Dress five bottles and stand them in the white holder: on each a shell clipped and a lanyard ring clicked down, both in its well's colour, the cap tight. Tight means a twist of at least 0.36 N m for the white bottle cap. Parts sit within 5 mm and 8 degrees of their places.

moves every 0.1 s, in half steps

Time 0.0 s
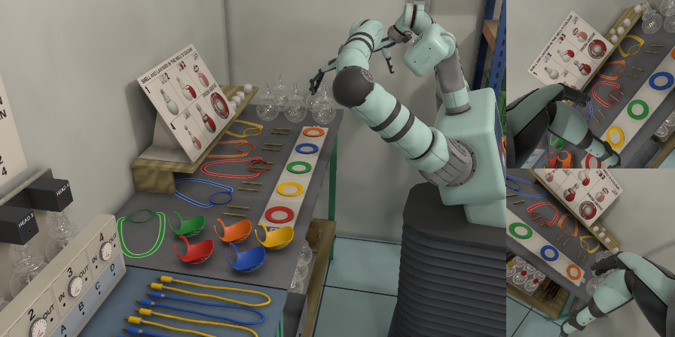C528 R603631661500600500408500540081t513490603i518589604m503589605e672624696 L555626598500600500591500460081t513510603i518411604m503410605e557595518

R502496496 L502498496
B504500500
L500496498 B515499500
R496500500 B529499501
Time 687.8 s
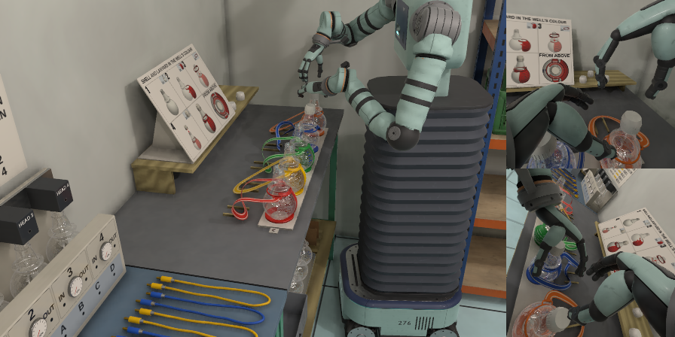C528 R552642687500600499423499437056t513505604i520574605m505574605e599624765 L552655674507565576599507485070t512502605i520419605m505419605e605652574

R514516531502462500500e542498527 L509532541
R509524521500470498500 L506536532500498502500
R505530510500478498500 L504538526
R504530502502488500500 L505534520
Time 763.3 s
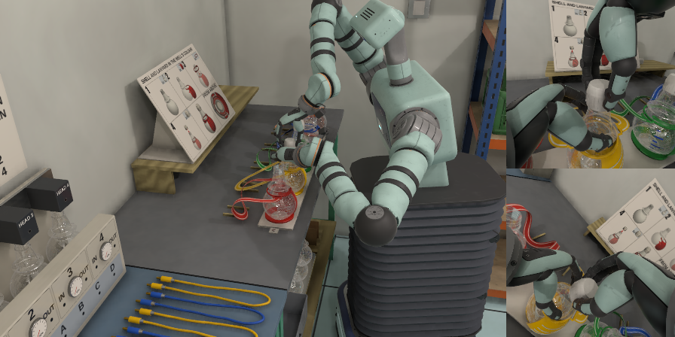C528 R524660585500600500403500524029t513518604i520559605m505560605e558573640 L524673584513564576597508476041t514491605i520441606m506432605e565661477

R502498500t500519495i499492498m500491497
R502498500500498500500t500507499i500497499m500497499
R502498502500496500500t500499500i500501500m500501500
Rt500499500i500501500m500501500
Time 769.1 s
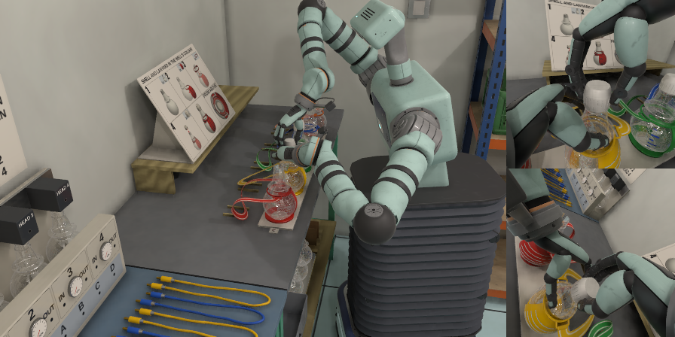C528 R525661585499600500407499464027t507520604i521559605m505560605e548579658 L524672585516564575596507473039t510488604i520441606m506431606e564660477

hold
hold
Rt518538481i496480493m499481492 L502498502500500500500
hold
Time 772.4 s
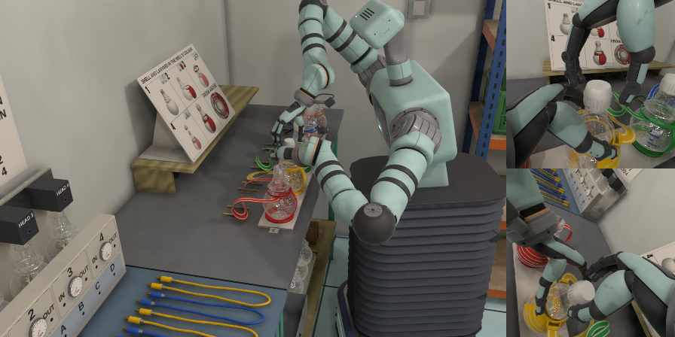C528 R524657585500600500406500465054t514506605i520573605m505572605e550577659 L524672585517564575596507473070t513502604i520419605m505419605e564659477

R502462504t499499500 L500494494502494504500
R501452518500502500500 L499486490500496504500
R502446538498504498500 L499474490500498502500
R501462572498506500500 L501464490
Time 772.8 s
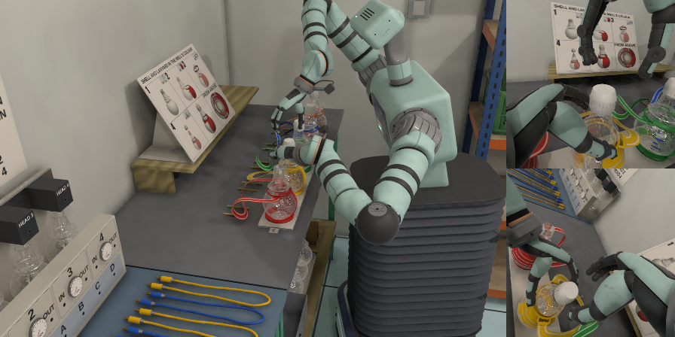C528 R524647589500600499406500467056t513505605i520573605m505573605e555574666 L524670582513564576597509476070t513502604i520419605m505419605e566657475

R497484604500508500500e516518603 L501458490
R492496624500508500500e516538621 L499454490
R488502631500508500500e528548626 L499450490
R484504631500508502500e545552619 L497438490502502500500
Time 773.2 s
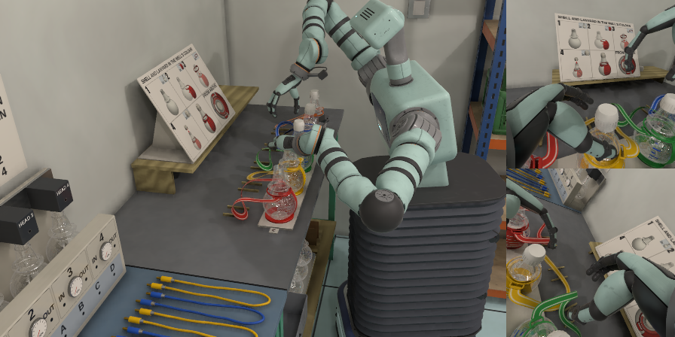C528 R522646614500600498404499472056t513505605i520573605m505573605e560581692 L523660580513564576597509476070t513502604i520419605m505419605e566647472

R482504629500508502500 L493432486502504500500
R478504629502508500500 L474448462
R472502628502508500500 L454468433
R466500624500508502500 L452490409496500500500
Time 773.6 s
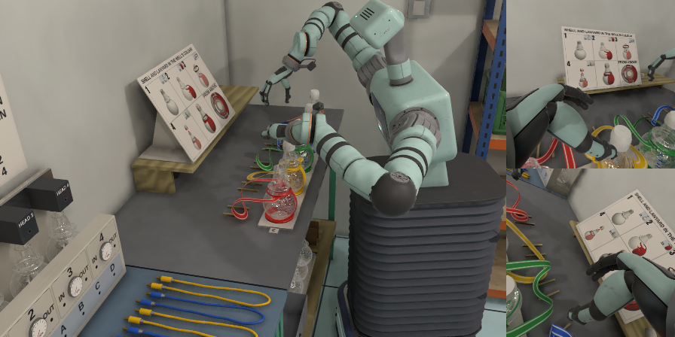C528 R517647643498600497403498478056t513505605i520573605m505573605e575595715 L517649571514563576596509475070t513502604i520419605m505419605e572636469

R462498624502510502500 L458504395492498498500e551488481
R458498624502510502500e552544537 L471510394492500496500e547494483
R452496621500508502500 L482512401e545502487
R448494621502508502500 L494516411498506500500e539518488
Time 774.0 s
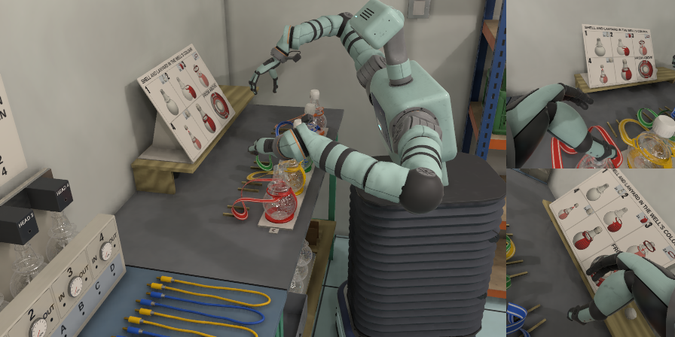C528 R507646669497600496401496484056t513505605i520573605m505573605e587606725 L510650548515566573597506475070t513502604i520419605m505419605e584633465

R442496619502510502500 L503528426502512500500e527542492
R435492614502510502500 L505542456504514502500
R431494610502510502500 L507554488506514502500
R425494608502510504500 L508548504
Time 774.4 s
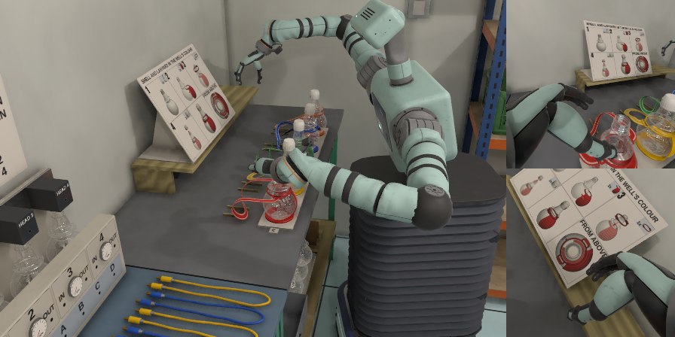C528 R493646695496600496401496491056t513505605i520573605m505573605e587608726 L510659538521564574594509466070t513502604i520419605m505419605e588645465

R421494603502510504500 L507538508
R420498593502510502500 L506520506
R419502579502510500500e420488465 L504504502
R424512563504508498500e416498461
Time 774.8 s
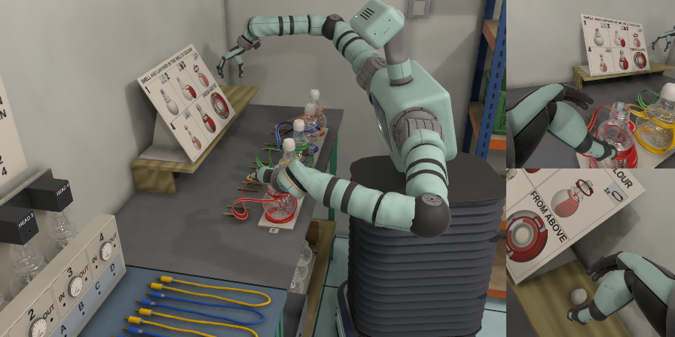C528 R475646715496600495400496497056t513505605i520573605m505573605e573606720 L511665539521564574593509465070t513502604i520419605m505419605e588648465

R431524550506508498500e418512461
R448538533506506496500e432520466
R467546518506504494500e448522473
R485548509e469520486
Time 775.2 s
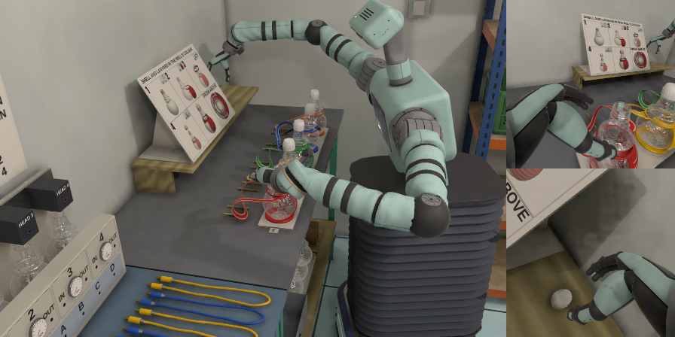C528 R463654723500600498400500501056t513505605i520573605m505573605e559609714 L510665539522564574593509465070t513502604i520419605m505419605e588648465

R496540502
R502522500
R502504498502500500500
R502498498
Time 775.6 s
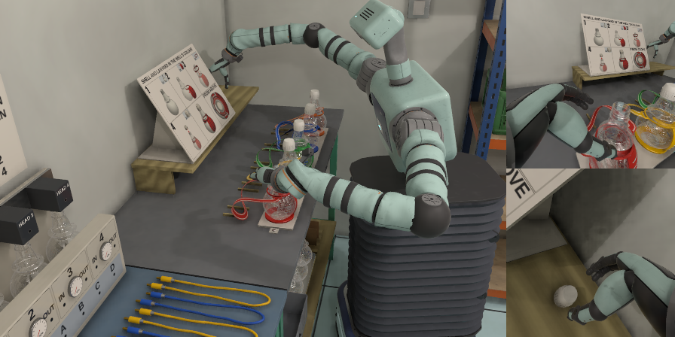C528 R462660724500600499400500501056t513505605i520573605m505573605e558611714 L511665539522564574593509465070t513502604i520419605m505419605e588648465

hold
hold
hold
R504496498
L502498496
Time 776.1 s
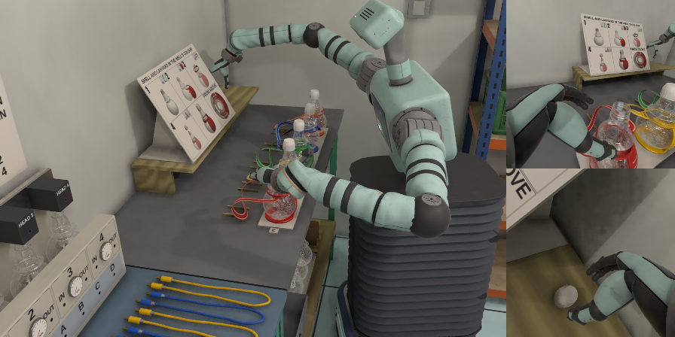C528 R462660724500600500400500501056t513505605i520573605m505573605e558611714 L511665539522564574593509465070t513502604i520419605m505419605e588648465

R502496498
R502496498
L504496500
hold
R502508498t500501500i500498500
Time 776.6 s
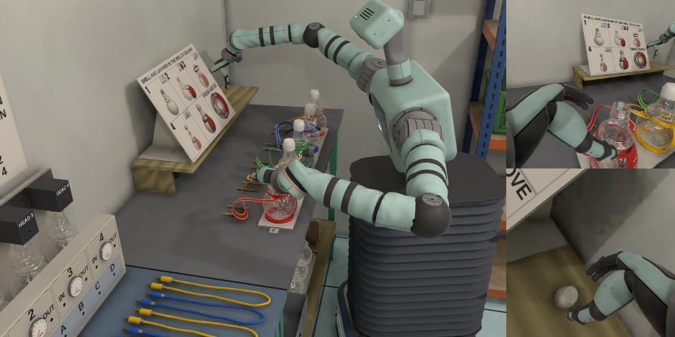C528 R462660723500600500400500501056t513505605i520573605m505573605e558611714 L511665539522564574593509465070t513502604i520419605m505419605e588648465

R500530498t500506500i499496500m500497500
R498542498t500502500i500497500m500498500
R498540500t500503500i500498500
R500530500t499500500i500500501
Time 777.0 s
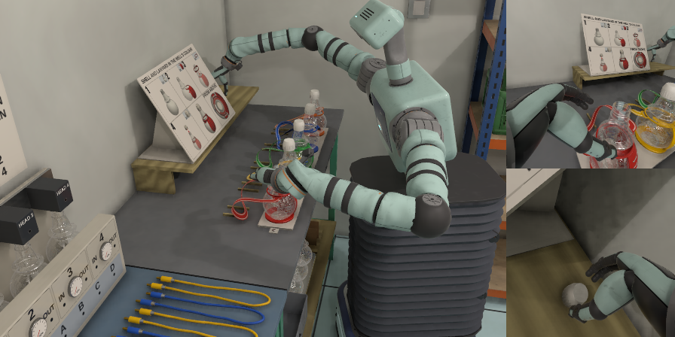C528 R461668723501600500400501501050t513508605i520570605m505571605e557614714 L511665539522564574593509465070t513502604i520419605m505419605e588648465

R502520500t499500500
R504512500t500499500
Rt501500500
R502498498i500500499
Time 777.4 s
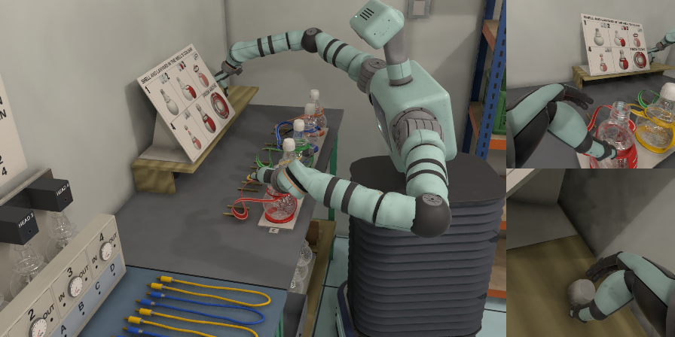C528 R461672723500600500400500501050t513508605i520570606m505571605e556616714 L511665539522564574593509465070t513502604i520419605m505419605e588648465

hold
hold
Rt500505500i500496500m501495500
Ri500495500
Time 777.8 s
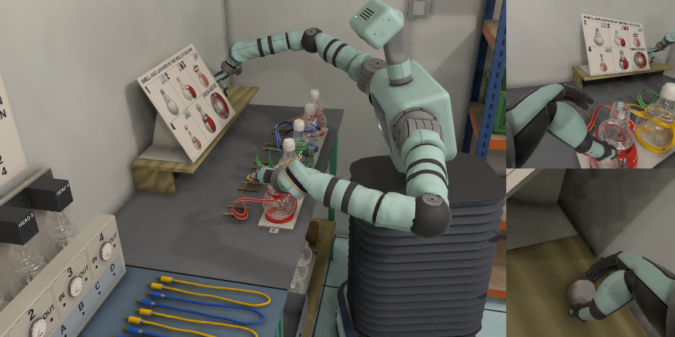C528 R461672723500600500400500501049t513509605i520570605m505570605e556616714 L511665539522564574593509465070t513502604i520419605m505419605e588648465

Ri500495500
Rt499504500i500495500m500495500
Rt499504500i500495500
Rt500504500i500495500m500496500
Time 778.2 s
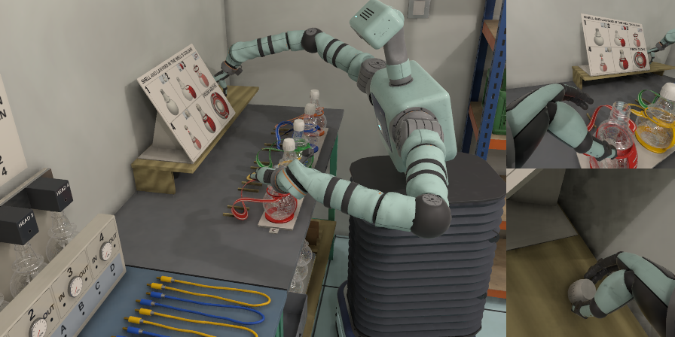C528 R461672723500600500400500501036t513515605i520562605m506564605e556616714 L511665539522564574593509465070t513502604i520419605m505419605e588648465

Rt500504500i500495500m500496500
Rt500504500i500496500m500496500
Rt500500499i500501500m500496500
Rt500501500i500499500m500501500
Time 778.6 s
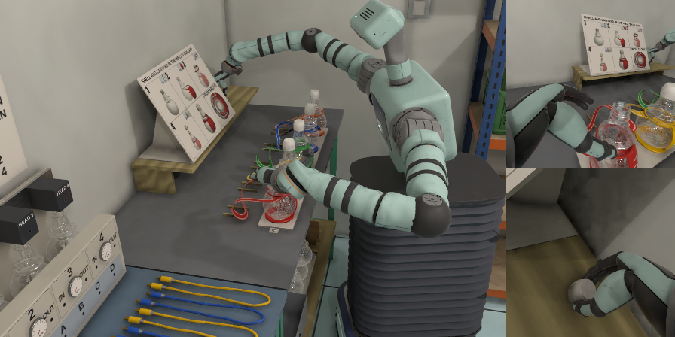C528 R461672723500600500400500501033t512515605i520561605m506560605e556616714 L511665539522564574593509465070t513502604i520419605m505419605e588648465

Rt501509498i500496499m500498499
Rt501517496i499492498m499495498
Rt501513498i499494499
Rt501513498i499493499
Ri499492499m500494499
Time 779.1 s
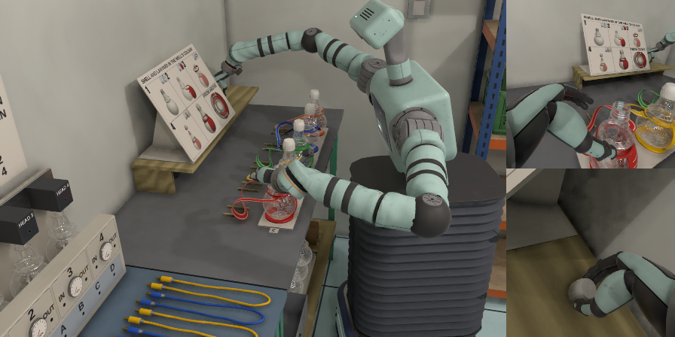C528 R461672723500600500400500501030t513518604i520560605m505560605e556616714 L511665539522564574593509465070t513502604i520419605m505419605e588648465

Rt501514497i499491498m500493498
hold
Rm500494498
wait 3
R504478500
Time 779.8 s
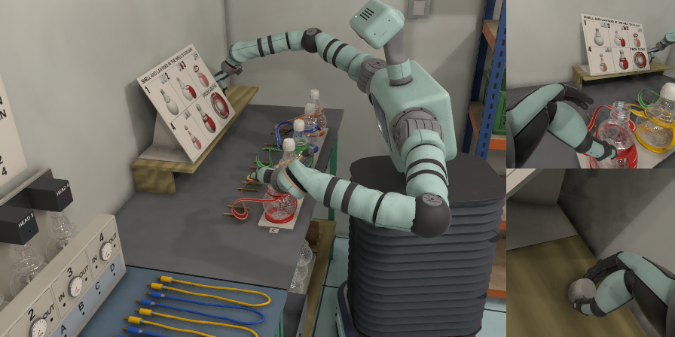C528 R461672723500600500400500501029t512518604i520560605m505560605e556616714 L511665539522564574593509465070t513502604i520419605m505419605e588648465

R504444500
R519424489500492506500
R548422471501476514500e560468530
R573430452501464518500t501515496m500494498e586474541
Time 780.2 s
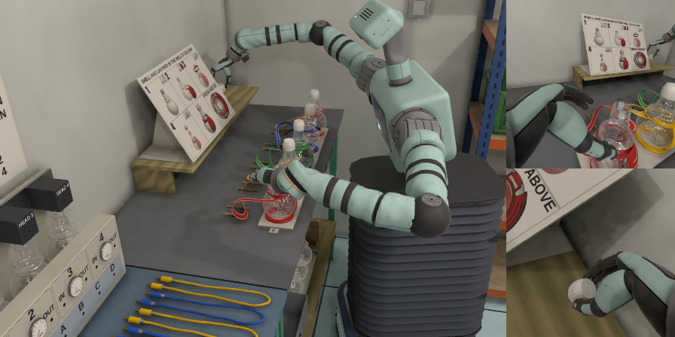C528 R468656719493600501401493489029t512518604i520560605m505560605e564610717 L511665539522564574593509465070t513502604i520419605m505419605e588648465

R588442433503458516500t501517496i499490498m500493498
R593452420505456512500t502519495m500492498
R590460411505456510500t502520494i499489497m500491497
R584466403505458510500
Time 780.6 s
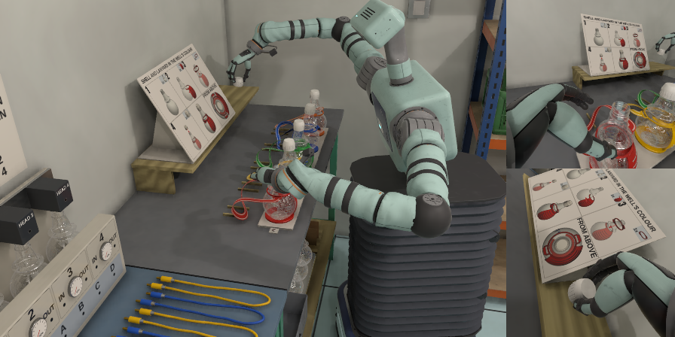C528 R487646701482598502411484458029t512518604i520560605m505559605e585610726 L511665539522564574593509465070t513502604i520419605m505419605e588648465

R580468399505456508500t502520495
R575468394505454508500
R567472390508454506500
R561476386508456506500
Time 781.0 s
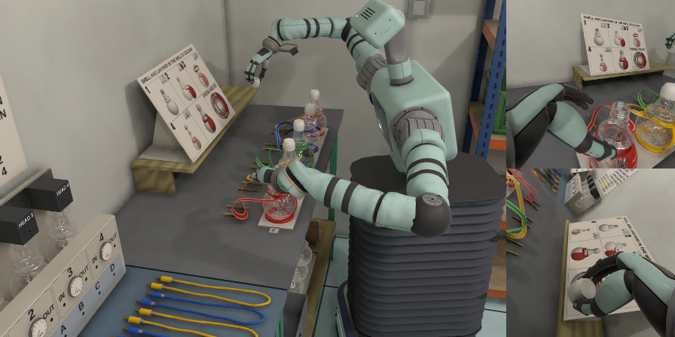C528 R502640678474597501431482430029t512518604i521559605m505559605e593611728 L511665539522564574593509465070t513502604i520419605m505419605e588648465

R554478381506456506500
R548478379506454506500
R542480376508454506500
R538484374508454506500e440462470
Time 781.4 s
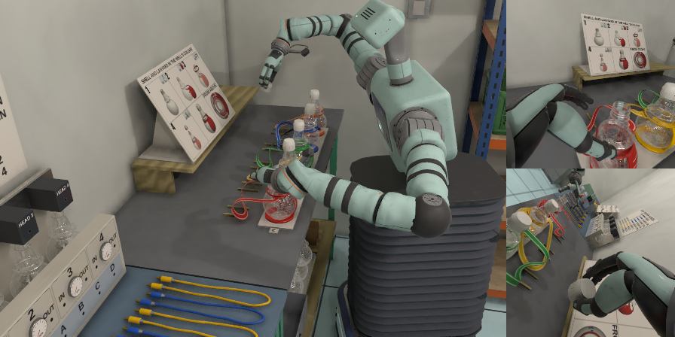C528 R510636654469595498455484412029t512518604i521559605m505559605e586607725 L511665539522564574593509465070t513502604i520419605m505419605e588648465

R532486372506454506500e432454460
R526486373506454506500
R522490371506454506500
R518492371506456504500
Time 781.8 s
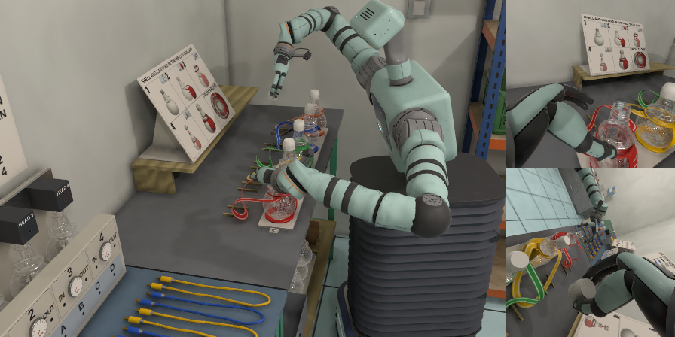C528 R516634623466594492492489401028t512518604i521559605m505559605e570597714 L511665539522564574593509465070t513502604i520419605m505419605e588648465

R514494371506456504500e411468416
R512498371504456506500e414478406
R510500370504458506500e414492398
R506504372504458506500e417506391
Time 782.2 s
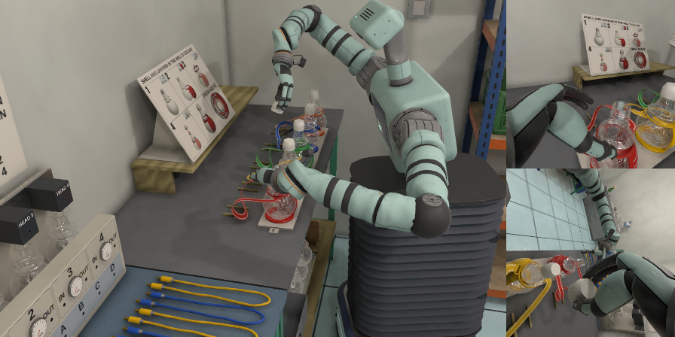C528 R518634594467593486525495403028t512518604i521559605m505559605e551592694 L511665539522564574593509465070t513502604i520419605m505419605e588648465

R504508374504458506500e423518385
R504512378502458504500e433528384
R503516384500460504500e443540386
R503522396498464506500e448560395
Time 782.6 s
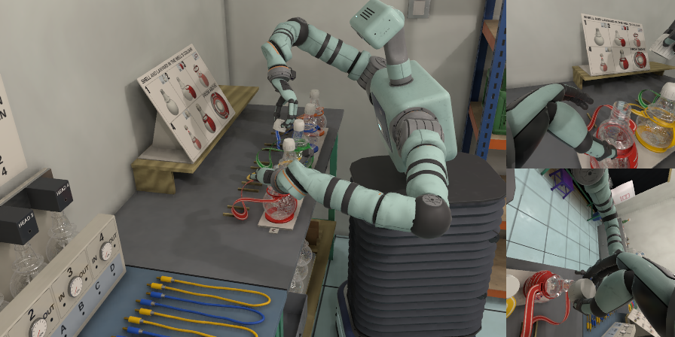C528 R518637570469593480550498414028t512518604i521559605m505559605e537597668 L511665539522564574593509465070t513502604i520419605m505419605e588648465

R504528410498466506500e458568407
R502536434496470504500e467574424 L502496502
R503546460496478502500e475570452
R503550482496486502500e483554477
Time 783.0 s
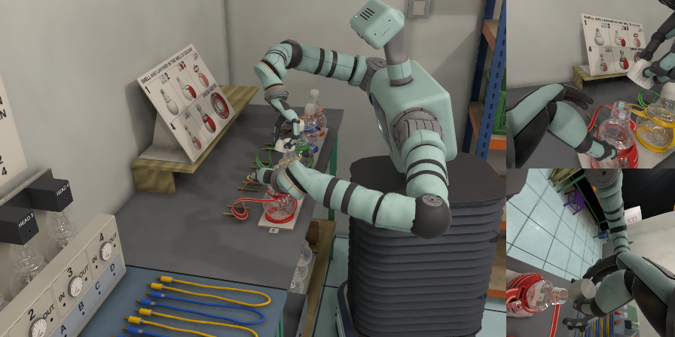C528 R518647554473592472569498428028t512518604i521559605m505559605e529611652 L511665538522564574593509465070t513502604i520419605m505419605e588648465

R502546494
R504530500t503514497i498492498m500495499
hold
hold
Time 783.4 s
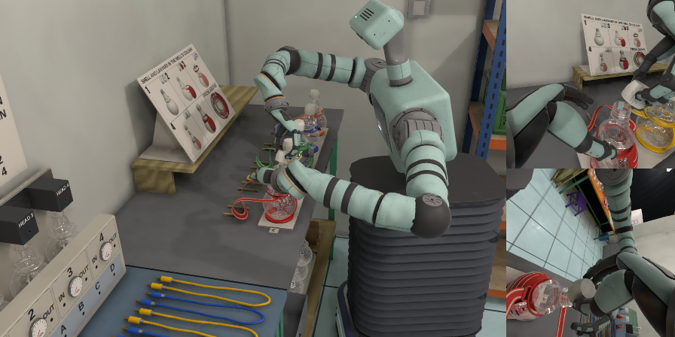C528 R518652553473591470570498429029t513518605i520560605m505559605e528616652 L511665539522564574593509465070t513502604i520419605m505419605e588648465

Rt501514497
R502498502
hold
hold
R502498504
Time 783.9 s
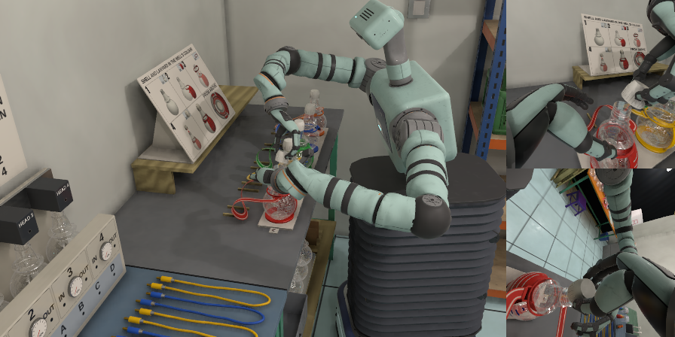C528 R518653553473591470570498429029t513518605i520560605m505559605e528616652 L511665539522564574593509465070t513502604i520419605m505419605e588648465

hold
hold
hold
R504496506
R505496510
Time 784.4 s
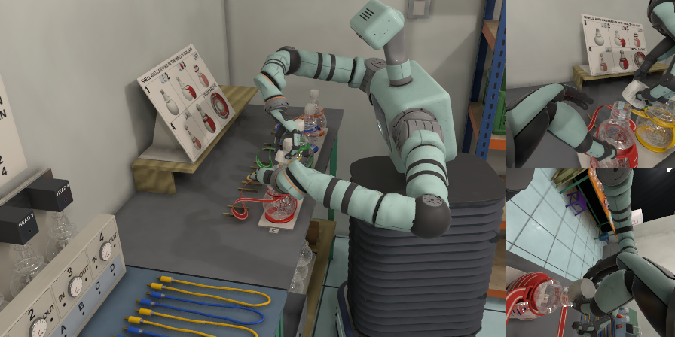C528 R518653554473591470570498429029t513518605i520560605m505559605e528616652 L511665538522564574593509465070t513502604i520419605m505419605e588648465

R502504506
R498512500
R494510494
R491504489t500514497 L502498502
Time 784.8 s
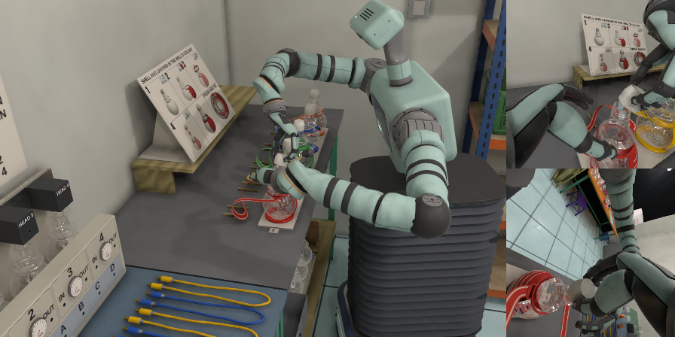C528 R517655553473592470570498429029t513518605i520560605m505559605e528618652 L511665539522564574593509465070t513502604i520419605m505419605e588648465

R489498487 L505502510
R491496489 L509508519
R494498494 L509510521
R496498498500500500500 L509510521
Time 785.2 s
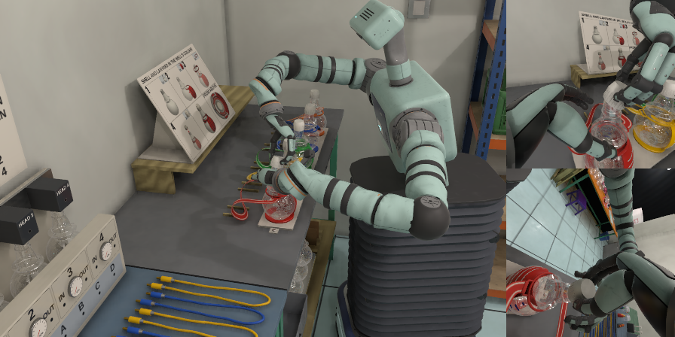C528 R514655551473592470570498429029t512518604i520560605m505559605e528619649 L512667542522564574593509465070t513502604i520419605m505419605e588649465

R498498498511500491500 L509510521
R496498496521500481500 L509510521500502500500
R497498492525502478500t500515496i499491498m500494498e510508431 L509512519
R497500492526502476500t501517496i499490498m500493498e515516427 L509512519
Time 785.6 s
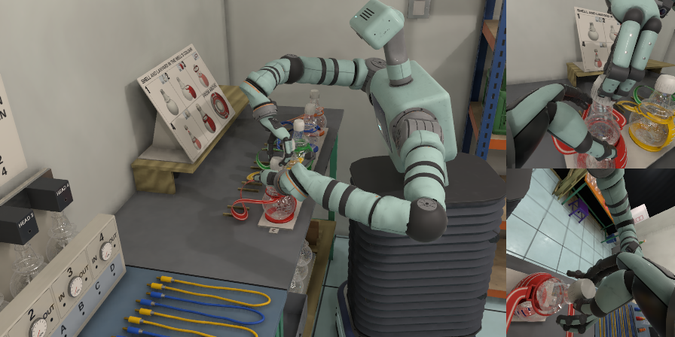C528 R514656549487598486570499428029t512518604i520560605m505559605e529619639 L513671546522564574593509464070t513502604i520419605m505419605e587650465

R496502496526500476500t501519495i499489497m500492497e521518421 L509510521
R500500500525500480500t502520495m500491497 L509508521
R506502506515500487500i498489497e515514457 L507504512
R509502511504500496500
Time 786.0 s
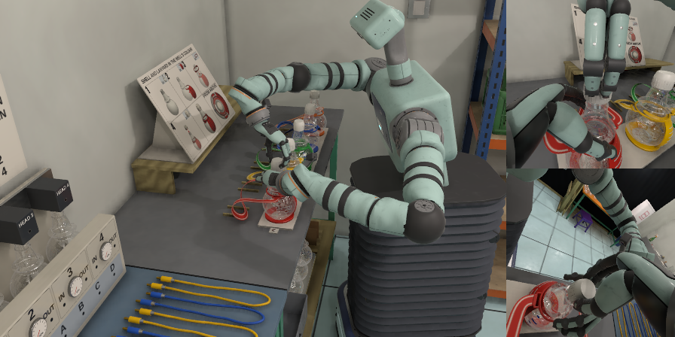C528 R514657550501600500570499428028t512518604i520559605m506559605e533622626 L514673549522564574593509464070t513502604i520419605m505419605e586651466

R507500508t501514497i498492498m500495498
hold
R504496502t502514497 L502498502
hold
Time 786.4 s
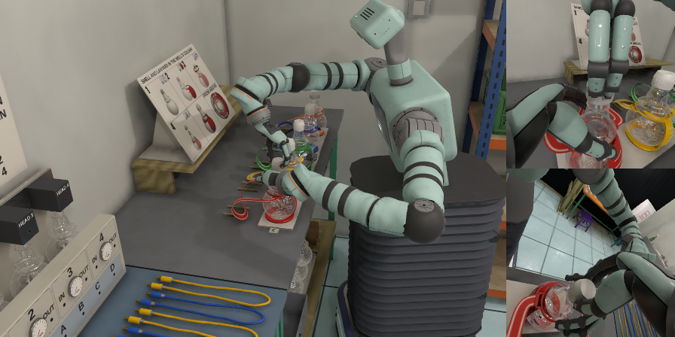C528 R514657550500600500570500428029t512518604i520559605m506559605e533622627 L514673549522564574593509464070t513502604i520419605m505419605e586651466

hold
hold
L502496502
hold
hold
L502496502
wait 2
Re501516492
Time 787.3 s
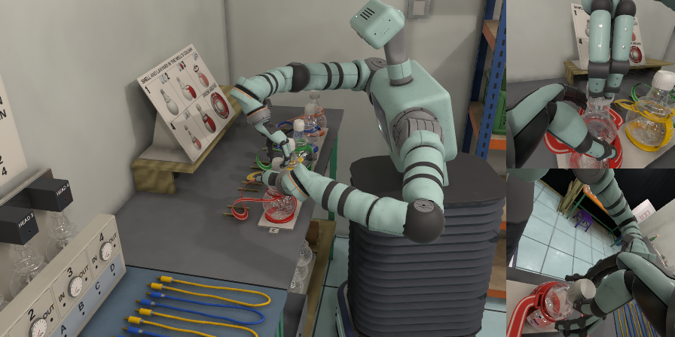C528 R514657550500600500570500428029t512518604i520559605m506559604e533622627 L514673549522564574593509464070t513502604i520419605m505419605e586651466

Re499532488
R504498502e501538486 L502498502
Re503538482
Re507538478 L502496502
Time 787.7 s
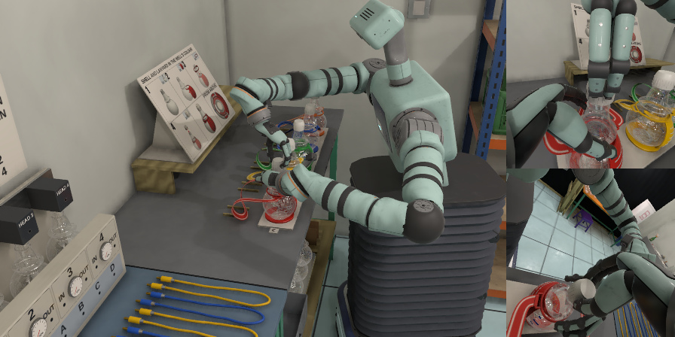C528 R514657550500600500570500428029t512518604i519559605m506559604e532630626 L514673549522564574593509464070t513502604i520419605m505419605e586651466

Re509534479 Lt500496500i500503500m500503500
Rt501515496m500494498 Lt500494500i500505500m500505500
R502500504 Lt500494500i500505500m500505500
R502502504 Lt500494500i500505500m500505500
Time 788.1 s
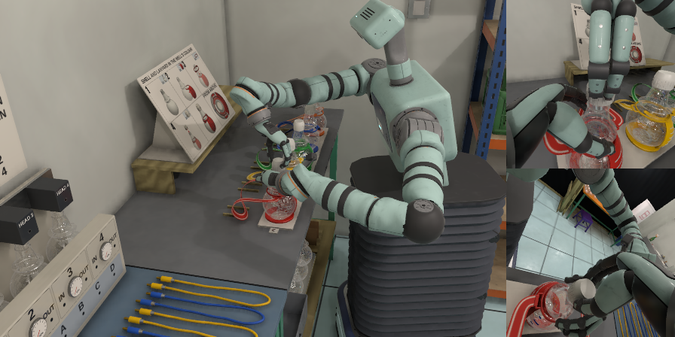C528 R514657550500600500570500428029t512518604i519559605m506559604e533635624 L514673549522564574593509464062t513498604i520424605m505423605e585651466

R504502502t501515497m500494499 Lt500494500i500505500m500505500
R504500502 Lt500494500i500505500m500501500
R504502502 Lt499500500i500505500m500499500
Rt502518496i499490498m500493498 Lt499501500i500505500
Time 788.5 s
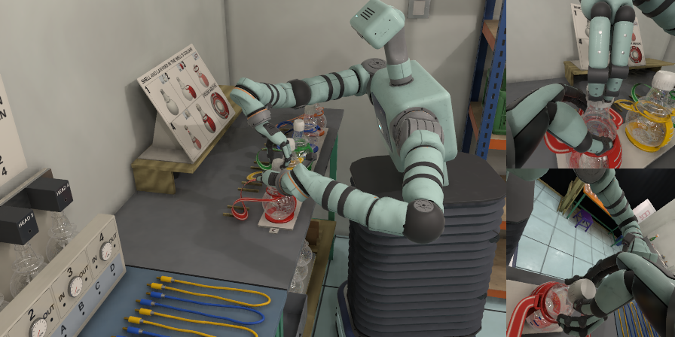C528 R514658550500600500570500428029t512518604i519559605m506559605e533635624 L514673549522564574593509464053t513493604i520429605m505425605e585651466

R502504504500508500500t502520495m500492498 Li500505500
R502504504502546500500t503522494i499489497m500491497 Li500505500
R502504504502584500500e474540568 Li500505500
R502504504500602500500 Li500505500
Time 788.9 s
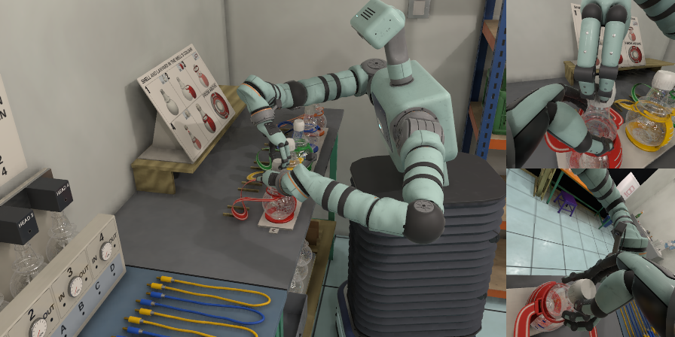C528 R514658550500600501542501409028t511518604i520559605m506559605e530639632 L514673549522564574593509464052t513494604i520435605m505425605e585652466

R502504504498606500500 Lt500499500i500500501
R502504502498606502500 Lt500490500i500503500m500504500
R502504502500606500500e495468522 Lt501481498i499507498m500508499
R502504502500606500500 Lt501475496i499512497m500512498
